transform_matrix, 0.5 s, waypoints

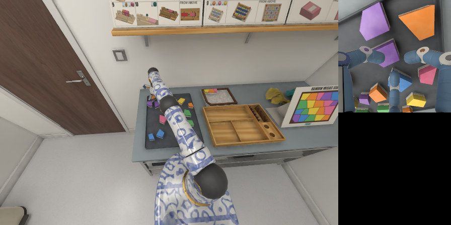R 686 210 57, 0 0 -100, 64 -77 0, 34, tips 0 -25 132, 22 13 132, -21 13 132. Base. Camera 15 146 744, 61 -4 -79, -6 -100 0
matrix: 0.771 0.637 0.001 0.686 0.637 -0.771 0.001 0.210 0.001 0.000 -1.000 0.057; gripper: 0.034; thumb: 0.000 -0.025 0.132; index: 0.022 0.013 0.132; middle: -0.021 0.013 0.132
base: 0.000 0.000 0.000

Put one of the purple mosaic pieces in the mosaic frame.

matrix: 0.808 0.589 -0.001 0.683 0.589 -0.808 0.001 0.210 0.000 -0.001 -1.000 0.026; gripper: 0.057; thumb: 0.000 -0.036 0.138; index: 0.032 0.018 0.139; middle: -0.032 0.019 0.139
